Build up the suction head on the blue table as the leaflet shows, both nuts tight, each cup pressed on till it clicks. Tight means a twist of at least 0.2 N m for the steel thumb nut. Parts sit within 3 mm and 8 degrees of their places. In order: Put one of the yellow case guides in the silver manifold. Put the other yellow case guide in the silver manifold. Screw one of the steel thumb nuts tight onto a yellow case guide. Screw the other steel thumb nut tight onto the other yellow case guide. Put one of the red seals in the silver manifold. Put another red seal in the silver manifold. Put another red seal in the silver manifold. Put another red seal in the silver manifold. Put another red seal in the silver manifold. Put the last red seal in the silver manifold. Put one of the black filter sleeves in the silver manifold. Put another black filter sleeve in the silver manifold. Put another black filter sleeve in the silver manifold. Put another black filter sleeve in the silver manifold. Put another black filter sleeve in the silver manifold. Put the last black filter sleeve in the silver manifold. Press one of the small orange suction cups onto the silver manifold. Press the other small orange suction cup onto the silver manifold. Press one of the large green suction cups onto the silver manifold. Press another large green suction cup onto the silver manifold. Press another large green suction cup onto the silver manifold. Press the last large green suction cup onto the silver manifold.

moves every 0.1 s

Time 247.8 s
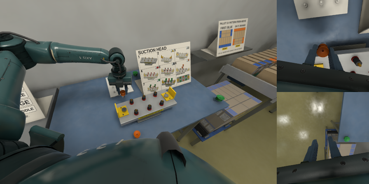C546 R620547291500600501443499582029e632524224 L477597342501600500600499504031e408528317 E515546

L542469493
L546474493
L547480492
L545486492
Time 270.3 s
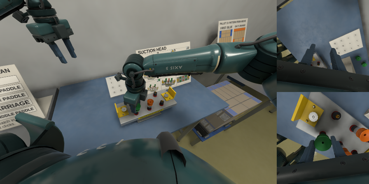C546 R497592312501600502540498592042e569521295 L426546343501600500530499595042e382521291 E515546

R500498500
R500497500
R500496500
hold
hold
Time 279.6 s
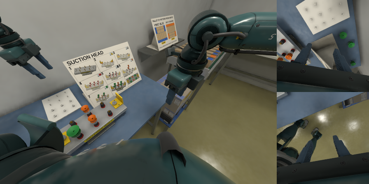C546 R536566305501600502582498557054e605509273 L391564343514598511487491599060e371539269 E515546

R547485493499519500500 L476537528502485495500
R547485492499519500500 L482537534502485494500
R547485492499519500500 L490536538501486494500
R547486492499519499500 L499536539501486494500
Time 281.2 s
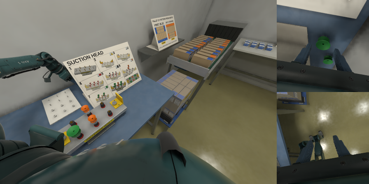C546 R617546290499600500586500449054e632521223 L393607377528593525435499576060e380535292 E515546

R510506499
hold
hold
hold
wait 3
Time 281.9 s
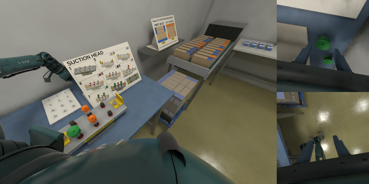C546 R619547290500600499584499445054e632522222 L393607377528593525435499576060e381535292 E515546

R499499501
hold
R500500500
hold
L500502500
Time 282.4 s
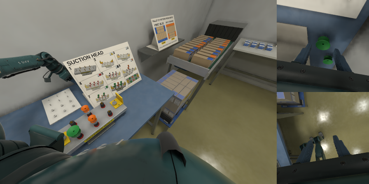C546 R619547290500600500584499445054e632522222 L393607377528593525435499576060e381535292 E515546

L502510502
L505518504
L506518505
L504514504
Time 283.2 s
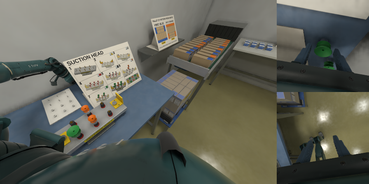C546 R619547290500600500584499445054e632522222 L395615379528593525435499576060e383537296 E515546

L500500500500500500460
L500500500500500500460
L500500500500500500460
L500500500500500500460
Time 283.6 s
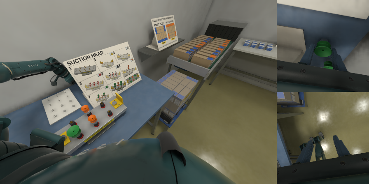C546 R619547290500600500584499445054e632522222 L395615379528593525435499576044e383537296 E515546

L500500500500500500460
L500500500500500500490
L500500500500500500490
L500500500500500500490
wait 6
L499500500
hold
hold
hold
L499491498500501500500
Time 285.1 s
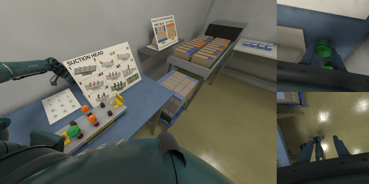C546 R619547290500600499584499445054e632522222 L395615379528593525435499576043e383537296 E515546

L497481495500503501500
L493471486499507502500
L488465477499511502500
L488464468499514502500
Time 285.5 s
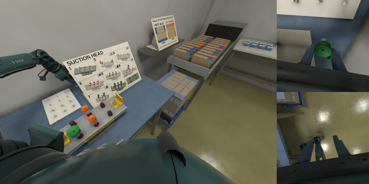C546 R619547290500600499584499445054e632522222 L391601371529593521445498584043e379535289 E515546

L490465462499515502500
L496466460498515502500
L501467458498515502500
L508470456498515502500
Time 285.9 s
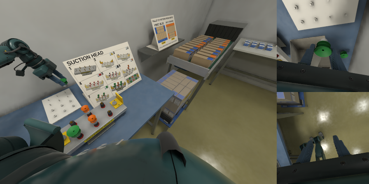C546 R619547290500600499584499445054e632522222 L389588356529595514463497593043e372538274 E515546

L514473455498515501500
L521476456498515501500e496517477
L527479458499516500500e497515480
L534483461499516500500e498509485
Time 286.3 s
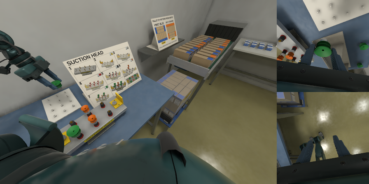C546 R619547290500600499584499445054e632522222 L399576335530595506488498599043e369545263 E515546

L539487464498515500500e499505491
L543491467498515499500e500502497
L546494470498516499500e500501501
L547497474498516499500
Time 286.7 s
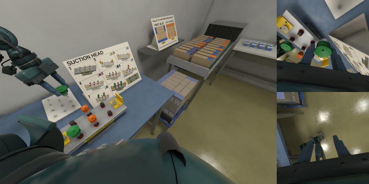C546 R619547290500600500584499445054e632522222 L418572322530595498511499599043e369546261 E515546

L549499478498515498500
L551503480498515498500
L552505482499515497500
L552507486499515497500
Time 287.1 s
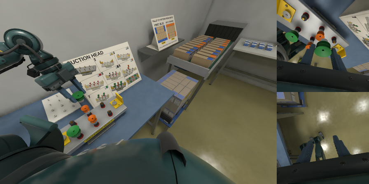C546 R619547290500600499584499445054e632522222 L437574314531595490530500595043e370541268 E515546

L552510489499515497500
L553515491499515497500
L549519494499514496500e521476541
L535521497499511496500e518484531
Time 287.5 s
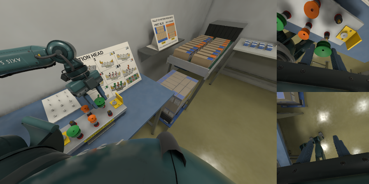C546 R619547290500600499584499445054e632522222 L461580311531593481552500585043e377530285 E515546

L521521499499508497500
L510517499499505498500
L503511500
L500506500
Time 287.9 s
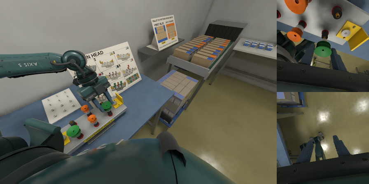C546 R619547290500600500584499445054e632522222 L465587310532592479557499582043e380529291 E515546

L500502500
hold
hold
L500501500500500501500
L500502500
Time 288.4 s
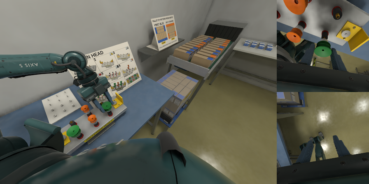C546 R619547290500600500584499445054e632522222 L465587310531593479557500582043e380529291 E515546

L500504500501500501500
L500505500
L500505499
L500505500
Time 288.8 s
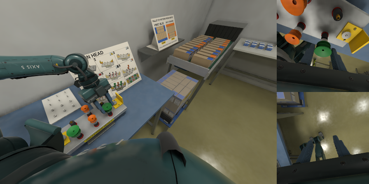C546 R619547290500600500584499445054e632522222 L465589310531593479557499582043e380529291 E515546

L499504500
hold
hold
L500504500
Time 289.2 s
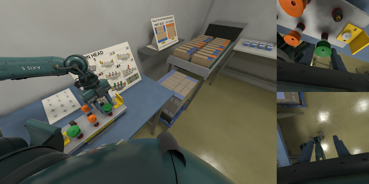C546 R619547290500600500584499445054e632522222 L464590310531593480557499582043e380530291 E515546

L500508500
L500508500
L499510500
hold
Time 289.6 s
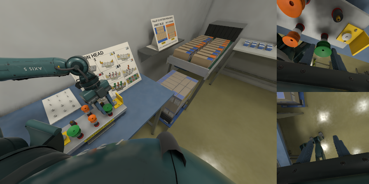C546 R619547290500600500584500445054e632522223 L465591311531593480557499582043e380530292 E515546

L499509500
L499505500
L499501500
L499499500
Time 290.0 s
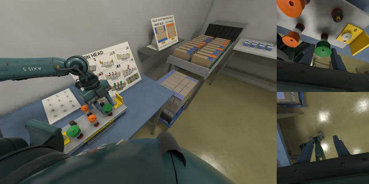C546 R619547290500600499584499445054e632522222 L465591310531593480557499582043e380530291 E515546

L499498500
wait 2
L499499500
L499501500499500500514
L499501500499500500511
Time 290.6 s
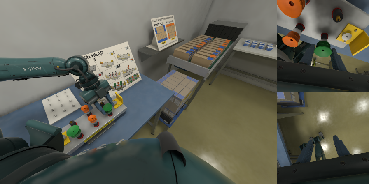C546 R619547290500600500584499445054e632522222 L465591310531593479557499582047e380530291 E515546

hold
hold
hold
hold
L497491502
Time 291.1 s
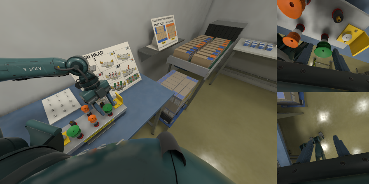C546 R619547290500600500584499445054e632522222 L464591310531593479557499582054e380530291 E515546

L493481504
L491473506
L488471506500499501500
L478481501501494501500
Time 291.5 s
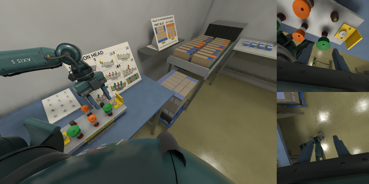C546 R619547290500600500584499445054e632522222 L460581313531593480557499582054e378530288 E515546

L467494496502489501506
L457502495502486502500
L451507499502484502500
L450509506503483502500e489531451
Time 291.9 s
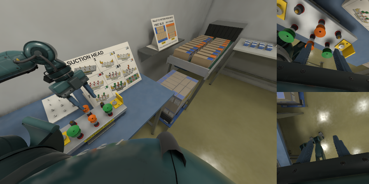C546 R619547290500600500584499445054e632522222 L446580311532594488542498591060e370540269 E515546

L451510511503483502500e495527460
L453509517502483501500e498521469
L453509521502482500500
L455508525502482500500
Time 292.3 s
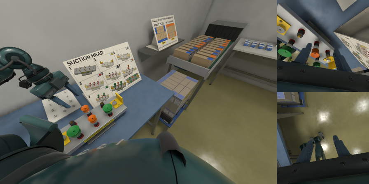C546 R619547290500600500584499445054e632522222 L422584318533594502513494599060e369550254 E515546

L457508528502483499500
L460508533503483499500e500502500
L463509536503483498500
L468508540503483497500
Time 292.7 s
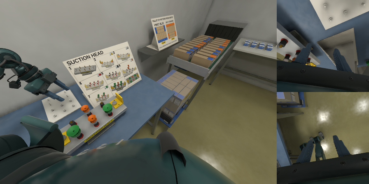C546 R619547290500600500584499445054e632522222 L404587332534593513487491599060e369550253 E515546

L471508543503483497500
L475508546503482497500
L480509548503483496500
L486509551503483496500
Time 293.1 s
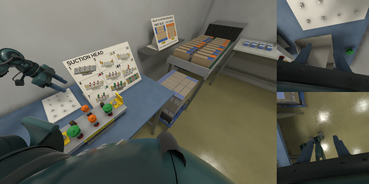C546 R619547290500600500584499445054e632522222 L393591351535590525461489592060e369544263 E515546

L491509553503483495500
L497510553503483494500
L503511553503484494500
L511513553503484494500
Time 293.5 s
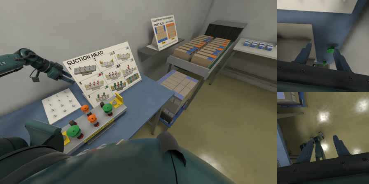C546 R619547290500600500584499445054e632522222 L391595371535587536441490581060e374536280 E515546

L517515551502484493500
L521518546502484492500
L523520540503485492500
L519519529503489494500
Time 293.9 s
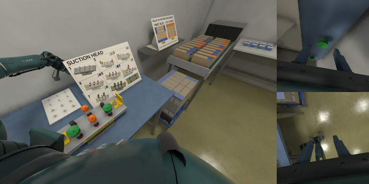C546 R619547290500600500584499445054e632522222 L398602391535582546423496564060e384536296 E515546

L513515518502493496500
L507508509501496498500
L503503503
hold
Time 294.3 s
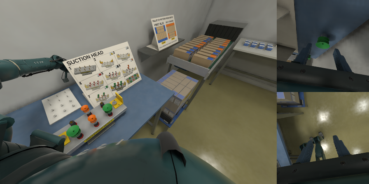C546 R619547290500600500584499445054e632522222 L403607398534579551418499557060e387537300 E515546

hold
L504509505
L507517510
L508517511
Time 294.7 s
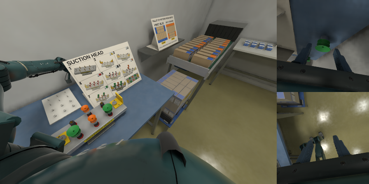C546 R619547290500600499584499445054e632522222 L405612401534579551418499557060e389540303 E515546

L506512509
L503507505
L501503502
hold
hold
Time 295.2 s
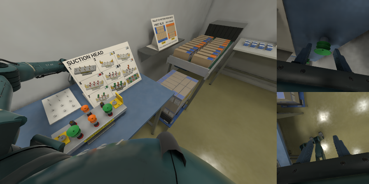C546 R619547290500600500584499445054e632522222 L406614403534579551418499557060e393542306 E515546

L501500500500500500460
L500500500500500500460
L500500500500500500460
L500500500500500500460
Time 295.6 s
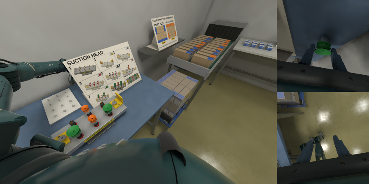C546 R619547290500600500584499445054e632522222 L406614403534579551418499557043e393542306 E515546

L500500500500500500490
L500500500500500500490
L500500500500500500490
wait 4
L498491498500501500500
L495482493499503501500
L487480480499507502500
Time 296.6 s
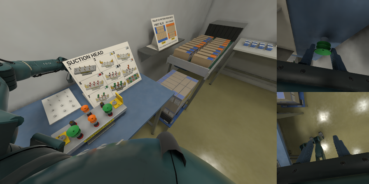C546 R619547290500600499584499445054e632522222 L405610401535579550419499558042e391540305 E515546

L480483467498510503500
L478484457497512503500
L481484451497514503500
L485483448497515502500
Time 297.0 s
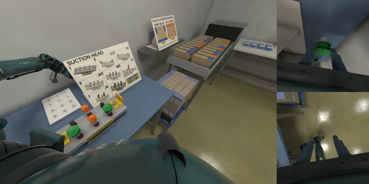C546 R619547290500600499584499445054e632522222 L396603384539582541430497572042e379536290 E515546

L490481446497515502500
L496480445498516502500
L501480445498516502500
L508479446498516501500
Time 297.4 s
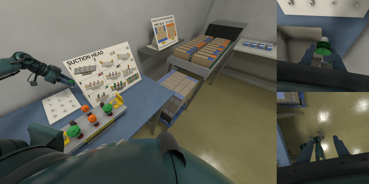C546 R619547290500600499584499445054e632522222 L394595360544585530448497586042e371540270 E515546

L515479448498516500500
L522480450498517500500e496512468
L529480452498517499500e498512473
L536481457498517498500e499508481
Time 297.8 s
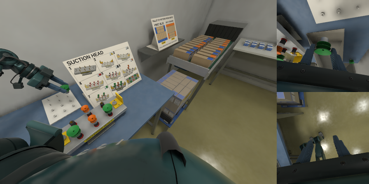C546 R619547290500600499584499445054e632522222 L403586338549585517470499595042e369545256 E515546

L541483462498517498500e500506489
L546485468498516498500e500502497
L550486474499516497500e500499505
L554490481499516496500
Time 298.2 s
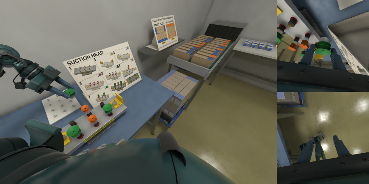C546 R619547290500600500584499445054e632522222 L422579324554584503494500600042e369546254 E515546

L557494488500516496500
L557501495500515496500
L554507501500514495500
L541515504500512495500
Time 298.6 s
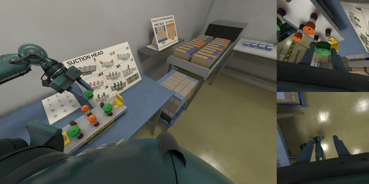C546 R619547290500600500584499445054e632522222 L443579321557581491514500599042e370540268 E515546

L526520505500509496500
L513519504
L504513502500501499500
L500506500
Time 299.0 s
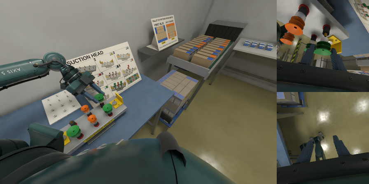C546 R619547290500600499584499445054e632522222 L453587323560579485525500597042e372538275 E515546

hold
hold
hold
L500501500500500501500
L499502500
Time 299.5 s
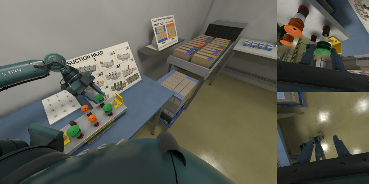C546 R619547290500600500584499445054e632522222 L453587323559579485525500597042e372538275 E515546

L499504500
L500505500
L500505501
L500505500
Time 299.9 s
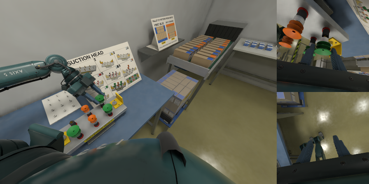C546 R619547290500600500584499445054e632522222 L453589323559579485525500597042e372538275 E515546

hold
hold
hold
L500504500
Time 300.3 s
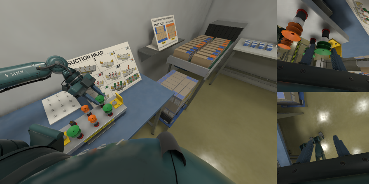C546 R619547290500600500584499445054e632522222 L453590323559579485525500597042e372538275 E515546

L500508500
L500509500
L501511500500500501500
hold
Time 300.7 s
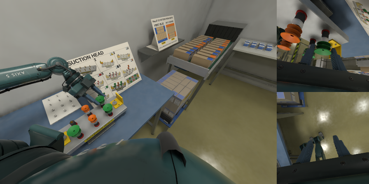C546 R619547290500600500584499445054e632522223 L453591324560579485525499597042e372538276 E515546

hold
L501507499
L501503499
L501501499
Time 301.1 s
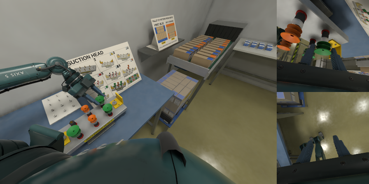C546 R619547290500600499584499445054e632522222 L453591323560579486525499597042e372538275 E515546

L501499500
hold
hold
L501500500
L501501500499501500515
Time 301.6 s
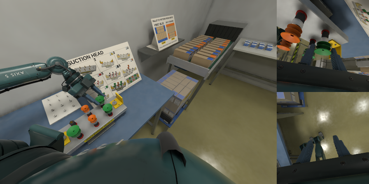C546 R619547290500600500584499445054e632522222 L453591323559579486525499597042e372538275 E515546

L501501500499501500512
hold
L500501500
hold
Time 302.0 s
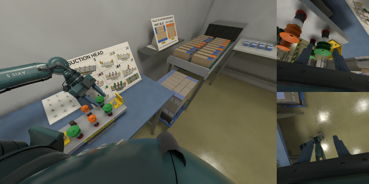C546 R619547290500600500584499445054e632522222 L453591323559579485526500597054e372538276 E515546

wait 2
L500500500500500500460
L500500500500500500460
L500500500500500500460
L500500500500500500460
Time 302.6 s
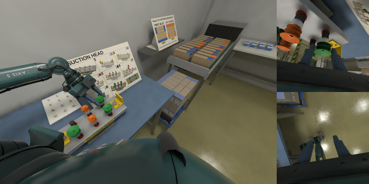C546 R619547290500600500584499445054e632522222 L453591323559579485526500597043e372538276 E515546

L500500500500500500490
L500500500500499500490
L500499500500499500490
L500498500
hold
